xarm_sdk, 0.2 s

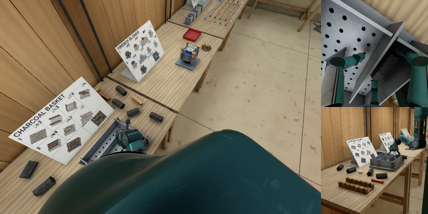R 367 -65 55, -1 0 -100, -97 -26 1, 98, tips 0 -35 152, 57 33 153, -60 35 151. Base. Camera 80 -45 850, 38 -35 -86, -67 -74 0
arm.set_servo_cartesian([366.6, -64.9, 54.9, 179.6, -0.1, -75.0])
arm.set_gripper_position(562)
arm.move_thumb(0.0, -35.4, 152.3)
arm.move_index(57.5, 33.2, 152.6)
arm.move_middle(-60.3, 34.8, 151.0)
base.move(0.0, 0.0, 0.0)

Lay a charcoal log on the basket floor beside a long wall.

arm.set_servo_cartesian([366.6, -66.4, 55.2, 179.7, -0.2, -74.9])
arm.set_gripper_position(581)
arm.move_index(64.2, 37.4, 150.8)
arm.move_middle(-56.8, 33.1, 152.1)
base.move(0.1, 0.0, 0.0)
